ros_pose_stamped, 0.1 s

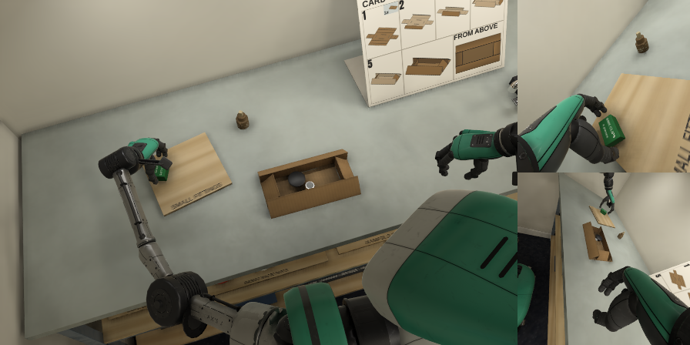R 376 -204 135, -1 0 -100, 55 83 0, 34, tips 15 23 124, 23 71 126, 6 72 126, -9 40 66, -21 39 59. L 610 503 44, -1 1 -100, -96 27 1, 69, tips 15 -5 125, 24 -89 126, 6 -89 125, -10 -40 66, -22 -39 59. Base. Camera -63 243 1082, 50 0 -87, -17 -98 -10
right_pose: {position: {x: 0.3756, y: -0.2036, z: 0.1348}, orientation: {x: -0.288, y: -0.958, z: 0.000, w: 0.003}}
right_gripper: {position: 0.0340}
right_thumb: {thumb_x: 0.0145, thumb_y: 0.0225, thumb_z: 0.1244}
right_index: {index_x: 0.0234, index_y: 0.0711, index_z: 0.1256}
right_middle: {middle_x: 0.0064, middle_y: 0.0719, middle_z: 0.1257}
right_ring: {ring_x: -0.0095, ring_y: 0.0399, ring_z: 0.0657}
right_little: {little_x: -0.0214, little_y: 0.0394, little_z: 0.0593}
left_pose: {position: {x: 0.6101, y: 0.5026, z: 0.0445}, orientation: {x: 0.603, y: -0.798, z: -0.004, w: 0.001}}
left_gripper: {position: 0.0686}
left_thumb: {thumb_x: 0.0147, thumb_y: -0.0052, thumb_z: 0.1248}
left_index: {index_x: 0.0242, index_y: -0.0888, index_z: 0.1256}
left_middle: {middle_x: 0.0061, middle_y: -0.0888, middle_z: 0.1253}
left_ring: {ring_x: -0.0104, ring_y: -0.0403, ring_z: 0.0657}
left_little: {little_x: -0.0218, little_y: -0.0395, little_z: 0.0592}
base: {forward: 0.0000, left: 0.0000, turn_left: 0.000}

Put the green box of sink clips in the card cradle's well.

right_pose: {position: {x: 0.3754, y: -0.2039, z: 0.1349}, orientation: {x: -0.288, y: -0.958, z: 0.000, w: 0.003}}
right_gripper: {position: 0.0334}
right_thumb: {thumb_x: 0.0147, thumb_y: 0.0226, thumb_z: 0.1244}
right_index: {index_x: 0.0234, index_y: 0.0712, index_z: 0.1256}
right_middle: {middle_x: 0.0063, middle_y: 0.0719, middle_z: 0.1257}
right_ring: {ring_x: -0.0095, ring_y: 0.0399, ring_z: 0.0655}
right_little: {little_x: -0.0212, little_y: 0.0394, little_z: 0.0592}
left_pose: {position: {x: 0.6103, y: 0.5026, z: 0.0344}, orientation: {x: 0.603, y: -0.797, z: -0.004, w: 0.000}}
left_gripper: {position: 0.0689}
left_thumb: {thumb_x: 0.0148, thumb_y: -0.0050, thumb_z: 0.1247}
left_index: {index_x: 0.0242, index_y: -0.0890, index_z: 0.1256}
left_middle: {middle_x: 0.0061, middle_y: -0.0888, middle_z: 0.1256}
left_ring: {ring_x: -0.0104, ring_y: -0.0403, ring_z: 0.0652}
left_little: {little_x: -0.0215, little_y: -0.0395, little_z: 0.0589}
